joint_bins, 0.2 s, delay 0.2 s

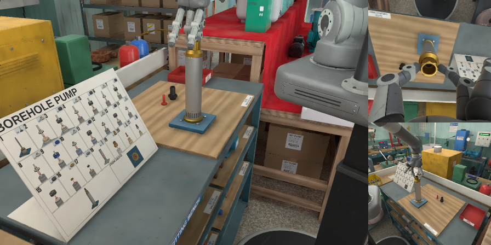R joints 39 18 65 116 -36 68 -100, 478 148 325, -2 3 -100, -45 89 3, 41, tips 0 -35 176, 30 124 157, 0 29 178, -30 125 157. Torso joints 880. Base. Camera -238 860 546, 65 -60 -47, -68 -73 0

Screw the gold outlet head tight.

127 127 127 128 129 128 131 38 128 130 128 128 123 132 128 128 128 128 125 130 128 128 128 128
